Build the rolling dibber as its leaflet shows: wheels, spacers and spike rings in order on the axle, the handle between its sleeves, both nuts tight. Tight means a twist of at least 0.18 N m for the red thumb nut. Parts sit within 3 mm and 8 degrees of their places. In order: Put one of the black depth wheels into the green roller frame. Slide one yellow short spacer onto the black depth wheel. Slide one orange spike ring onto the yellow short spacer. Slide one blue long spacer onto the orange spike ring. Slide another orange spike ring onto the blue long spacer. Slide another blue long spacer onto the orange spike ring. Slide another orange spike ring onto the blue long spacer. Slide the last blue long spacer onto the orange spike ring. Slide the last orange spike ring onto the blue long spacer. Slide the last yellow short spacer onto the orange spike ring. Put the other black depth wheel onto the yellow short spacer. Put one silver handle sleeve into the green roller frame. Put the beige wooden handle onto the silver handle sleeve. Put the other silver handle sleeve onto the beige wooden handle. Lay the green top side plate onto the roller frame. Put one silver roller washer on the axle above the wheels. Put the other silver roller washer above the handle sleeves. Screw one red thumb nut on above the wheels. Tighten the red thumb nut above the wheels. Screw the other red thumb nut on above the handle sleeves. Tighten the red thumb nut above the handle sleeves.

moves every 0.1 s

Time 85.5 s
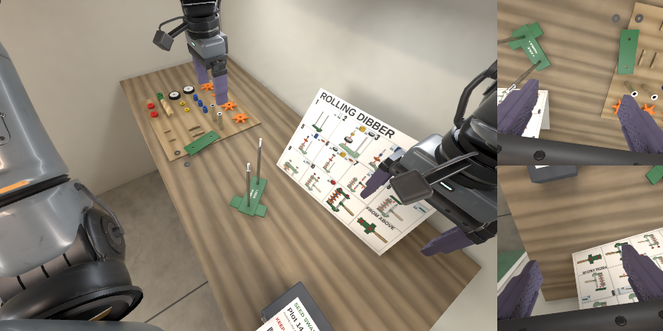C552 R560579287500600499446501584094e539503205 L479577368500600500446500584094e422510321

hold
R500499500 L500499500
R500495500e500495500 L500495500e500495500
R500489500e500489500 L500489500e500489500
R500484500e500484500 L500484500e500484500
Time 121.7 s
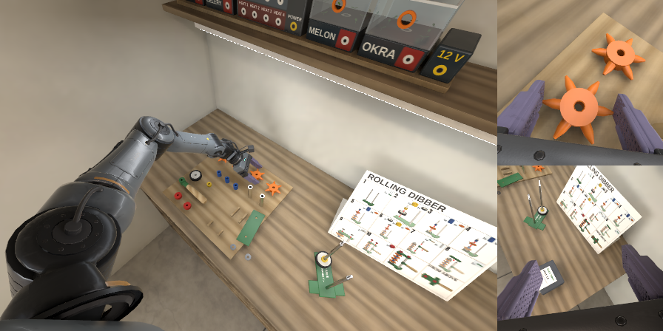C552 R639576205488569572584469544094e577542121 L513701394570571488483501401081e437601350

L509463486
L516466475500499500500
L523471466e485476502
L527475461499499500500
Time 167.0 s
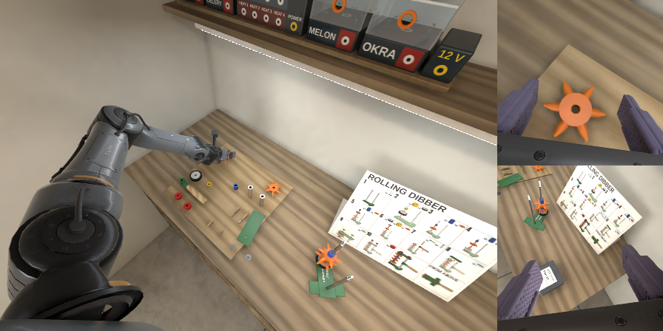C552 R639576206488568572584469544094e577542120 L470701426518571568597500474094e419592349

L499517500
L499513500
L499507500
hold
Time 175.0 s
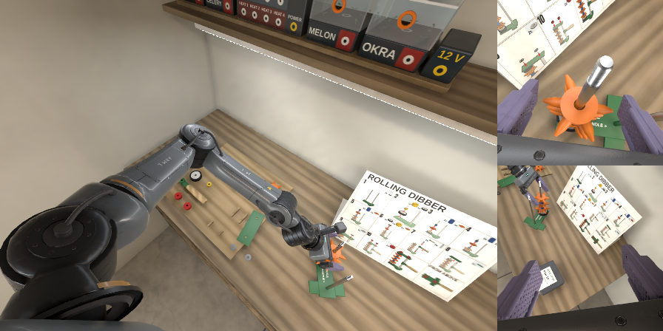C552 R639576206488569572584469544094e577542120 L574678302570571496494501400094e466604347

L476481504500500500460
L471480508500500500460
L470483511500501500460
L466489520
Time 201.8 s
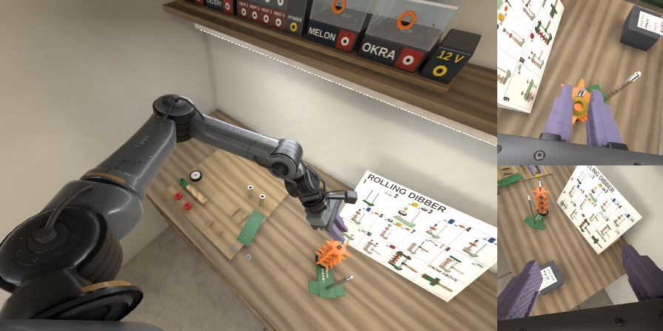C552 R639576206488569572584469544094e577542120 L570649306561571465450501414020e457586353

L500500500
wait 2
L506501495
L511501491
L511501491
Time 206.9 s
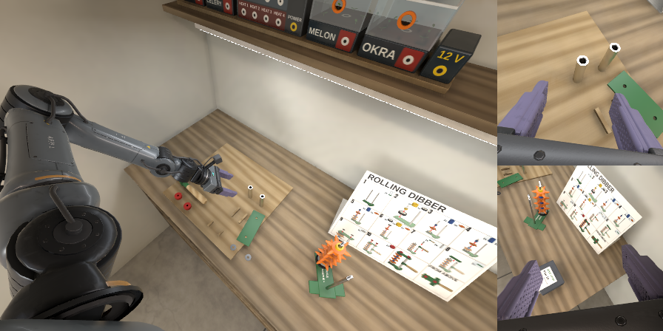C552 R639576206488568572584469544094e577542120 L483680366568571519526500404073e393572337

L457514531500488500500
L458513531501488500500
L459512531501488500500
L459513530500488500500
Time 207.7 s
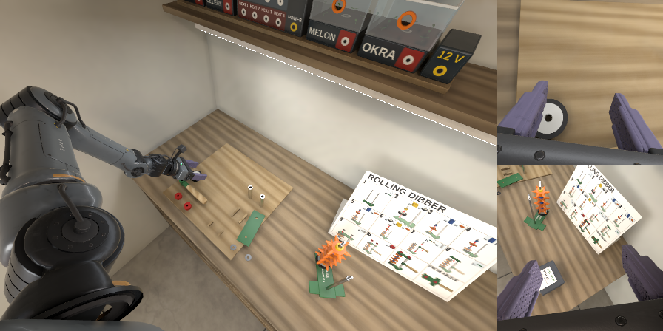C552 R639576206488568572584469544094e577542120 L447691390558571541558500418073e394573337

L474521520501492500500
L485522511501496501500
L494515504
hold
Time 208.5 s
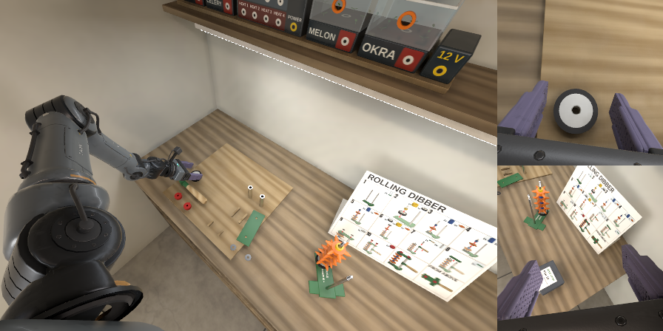C552 R639576206488568572584469544094e577542120 L439700396554571545564501423073e399580341

L500514500
L501515499
L500513499
L500507500
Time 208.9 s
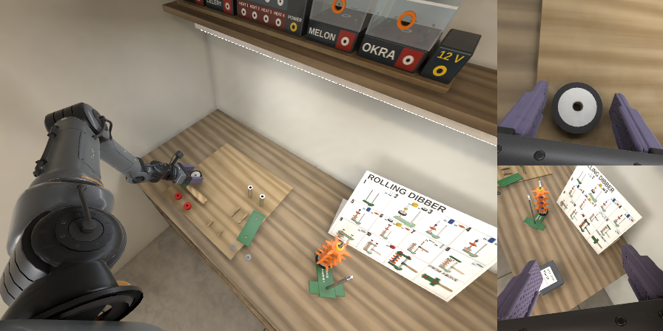C552 R639576206488569572584469544094e577542120 L439706396554571545564500423073e403585343

hold
hold
L500500500500500500470
hold
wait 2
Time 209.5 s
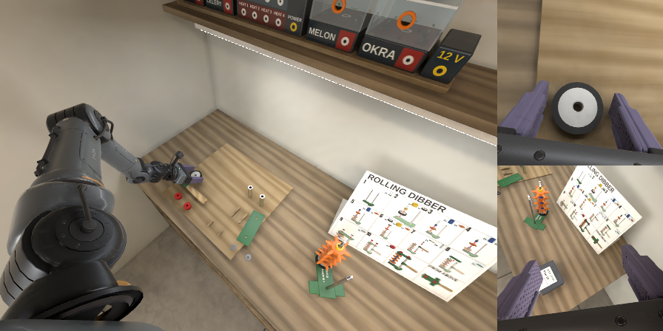C552 R639576206488568572584469544094e577542120 L439706396554571545564500423065e404586343

hold
hold
hold
hold
L502485498
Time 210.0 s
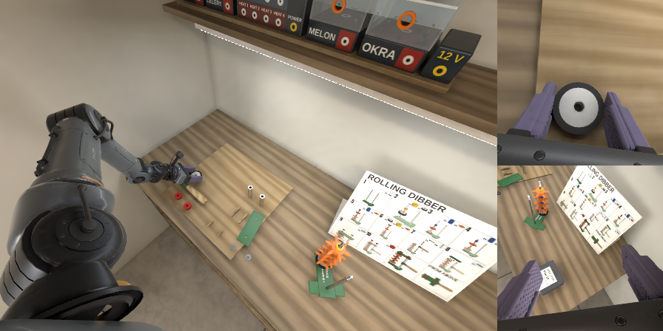C552 R639576206488569572584469544094e577542120 L439705396554571545564500423056e404586343

L505470495
L514466488500501500500
L526469479500503500500
L535476473500504500500
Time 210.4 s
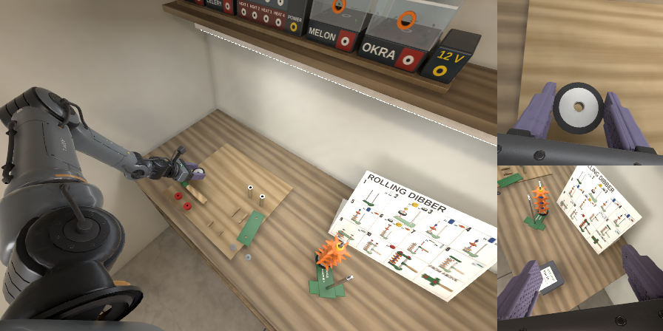C552 R639576206488568572584469544094e577543120 L448691389555571544562501422056e394573338

L540482471500504500500
L542484469499503499500
L542483469499503499500
L541484469500504500500
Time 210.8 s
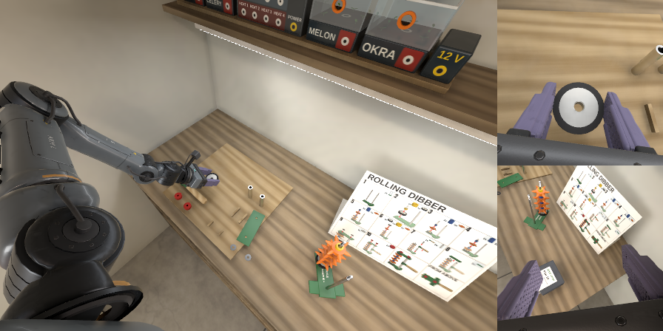C552 R639576206488568572584469544094e577542120 L466684376557571541558500418056e392569336

L540484469500504500500
L540484469500504500500
L541484468500504500500
L542483468500504500500
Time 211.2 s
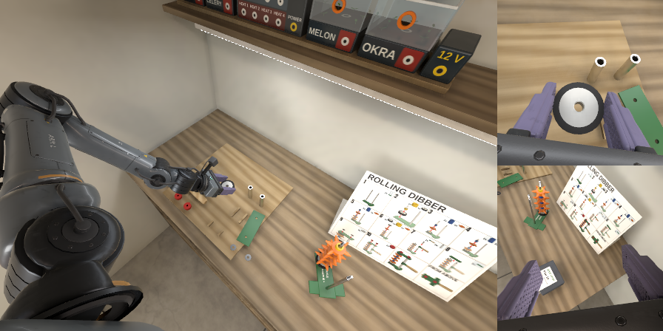C552 R639576206488569572584469544094e577542120 L485677362560571538553501415056e393570337

L542482468499504500500
L541482469499503500500
L541483469500503500500
L541484471500504499500
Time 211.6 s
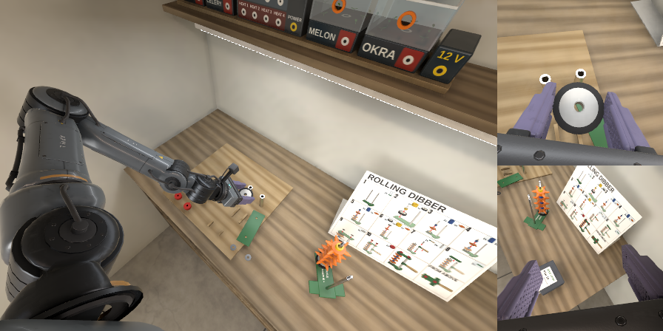C552 R639576206488569572584469544094e577542120 L501670350561571535549501413056e398574341

L541483472500504499500
L540483471500503500500
L541483470500503500500
L542483470500504500500
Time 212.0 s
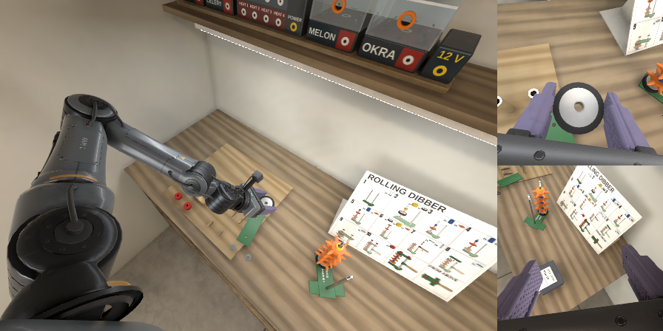C552 R639576206488569572584469544094e577542120 L522661336564570531544500410056e410582346

L542483470500504500500
L542483469500503500500e554515513
L542483469500503501500
L541482470500503501500
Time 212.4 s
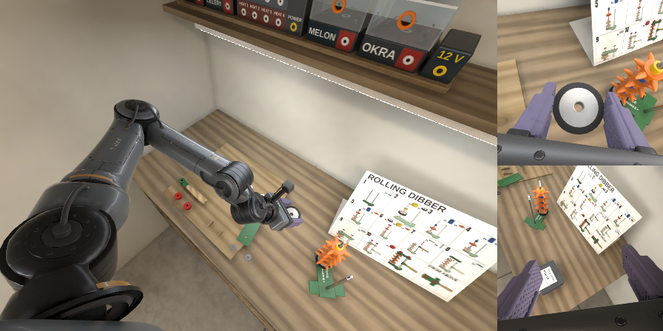C552 R639576206488569572584469544094e577542120 L541654323565571528539501408056e432589352

L540484469500503500500
L540486469500504500500
L538488472500504501500
L530495479
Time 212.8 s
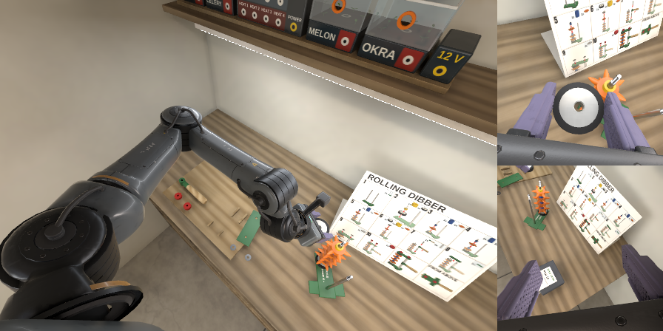C552 R639576206488569572584469544094e577542120 L558648310566571524533501406056e460593351

L521502486
L511504492
L505502496
hold
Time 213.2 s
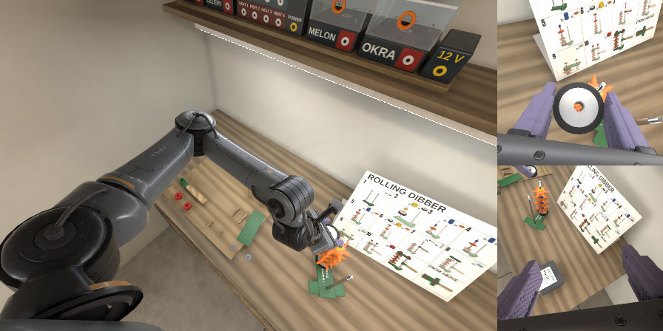C552 R639576206488569572584469544094e577542120 L563649307566571524534501406056e469594349

L500500500
hold
hold
L508500497e508498498
L516501494e516499495
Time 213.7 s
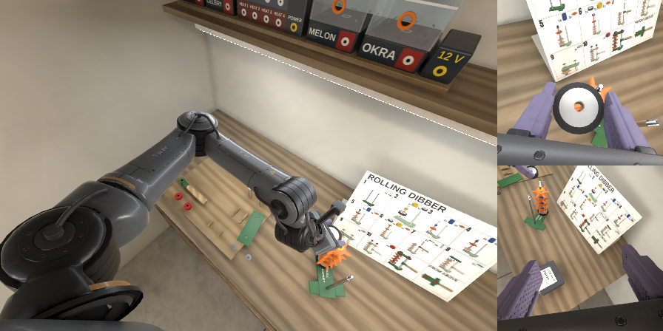C552 R639576206488568572584469544094e577543120 L565649306566571524534501406056e470595349

L520501493e519501494
L519501494
L516500495
L513500496
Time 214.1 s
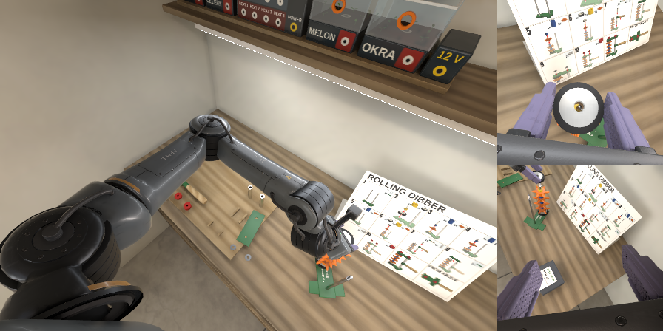C552 R639576206488569572584469544094e577543120 L573650304566571524534501406056e478595346

L509501497
L507501498
L504501499
L502501499
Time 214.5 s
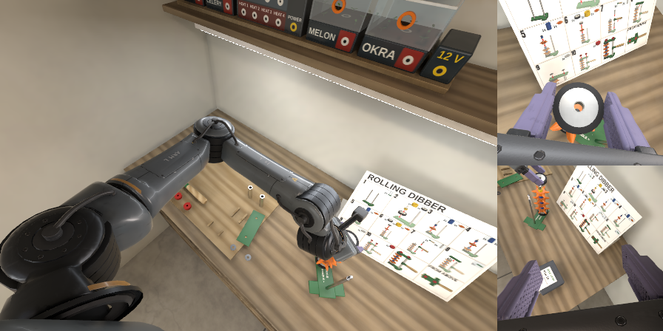C552 R639576206488569572584469544094e577543120 L575650303566571524534501406056e481595344

L501502499
L501503499
L500504499
L500505500
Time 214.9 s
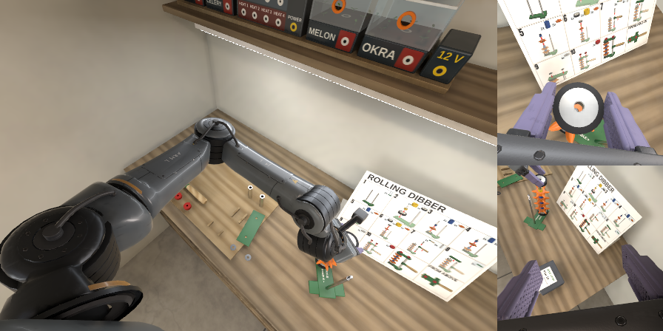C552 R639576206488568572584469544094e577543120 L576651303566571524534501406056e481596344

L500508500
L499512500500500500500
L498516499
L498518498
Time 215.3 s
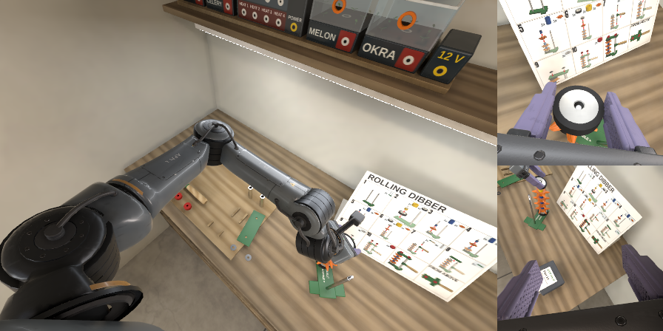C552 R639576206488568572584469544094e577543120 L576655303567570525534501406055e480597344

L500514499
L498519499
L497522499
L500516499499500501518
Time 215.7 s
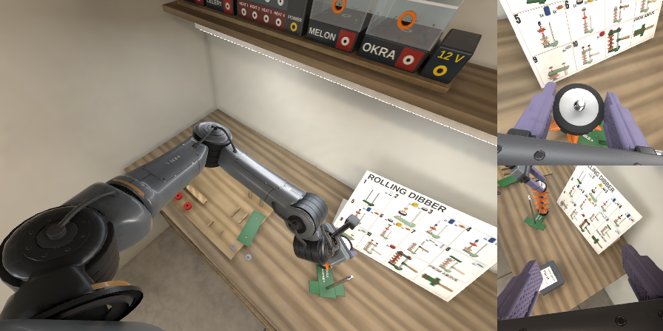C552 R639576206488568572584469544094e577543120 L575660303567570525534501406055e478599344

hold
L500507499
hold
L501502500
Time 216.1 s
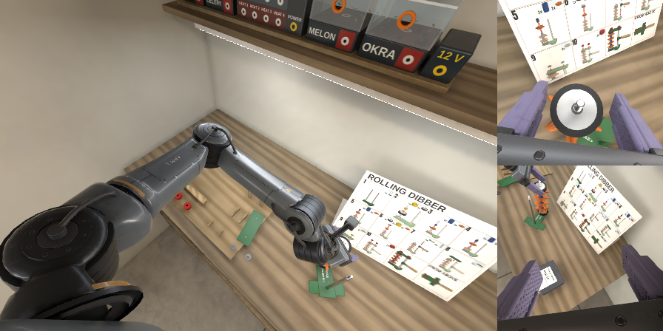C552 R639576206488569572584469544094e577543120 L576662303566571524534501406074e478600344

hold
hold
hold
L488491496
L475483494500500500461
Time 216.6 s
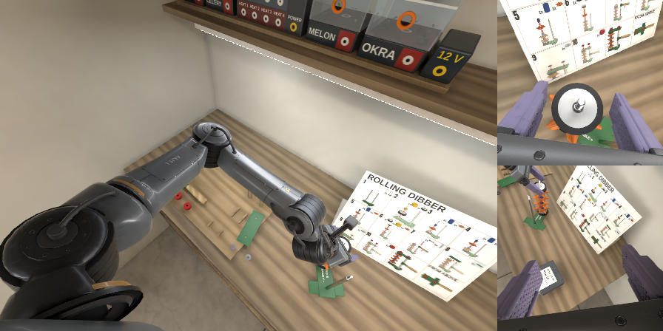C552 R639576206488568572584469544094e577543120 L573660302567571524534500406074e477600345

L468484498
L466488504500498500500
L466499518500496500500
L468510532500494500500
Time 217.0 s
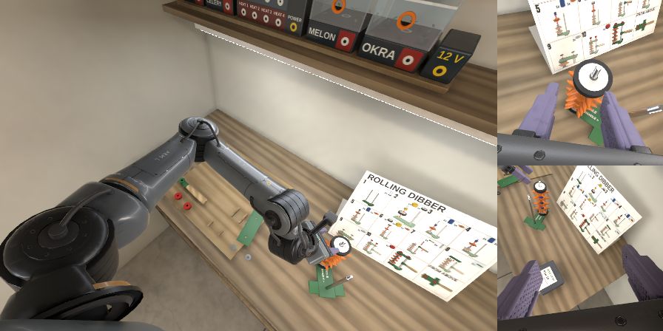C552 R639576206488568572584469544094e577543120 L559656305566570526536500407043e467598348

L468516539500493501500
L470518539500493500500e451489509
L472519540500493500500
L471518542500493500500
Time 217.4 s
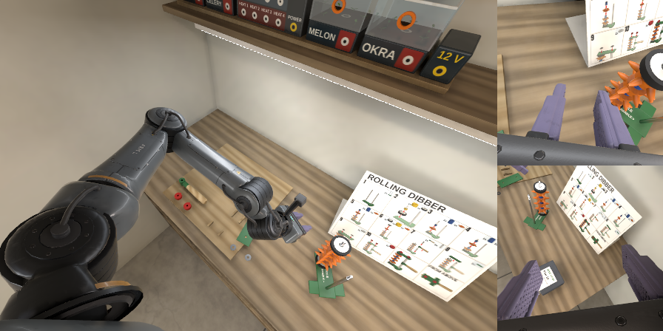C552 R639576206488568572584469544094e577543120 L545664322562571533546500411035e445595352

L471519541500493500500
L471520541500493500500
L472519541500494499500
L471520541500494499500
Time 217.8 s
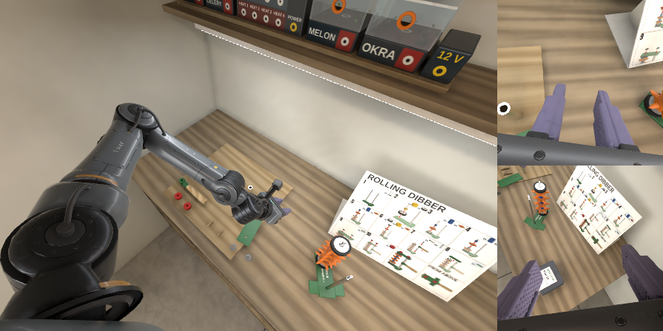C552 R639576206488568572584469544094e577543120 L534671337559571538554500416035e428591351

L471521541500493500500
L473519539501493500500
L479518530501495500500
L485517520500497500500
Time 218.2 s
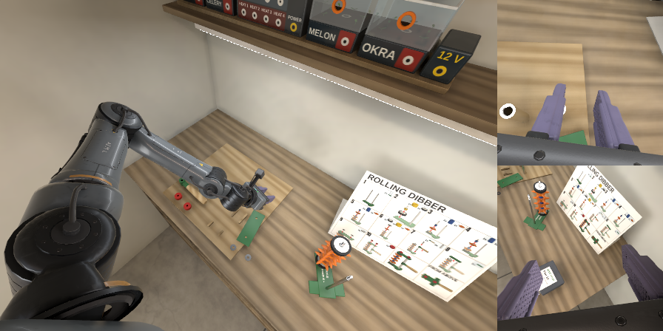C552 R639576206488568572584469544094e577543120 L521680355555571545563501422035e420590349

L493510511
hold
hold
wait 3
L500500499
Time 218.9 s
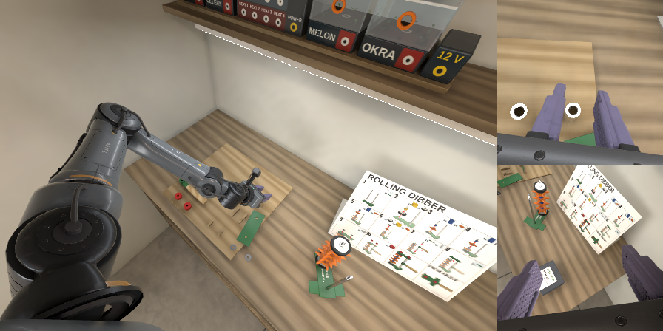C552 R639576206488568572584469544094e577543120 L518683358554571545564501423035e419590349

hold
hold
hold
L501511501
L501521501
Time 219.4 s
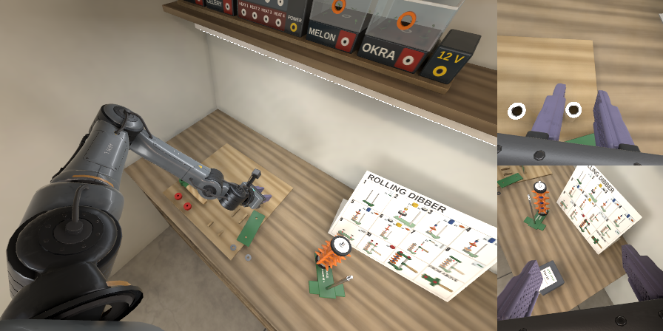C552 R639576206488568572584469544094e577543120 L519687359554571545564501423035e420591349

L500523500e512510501
L499519499
L500510500
L499504500
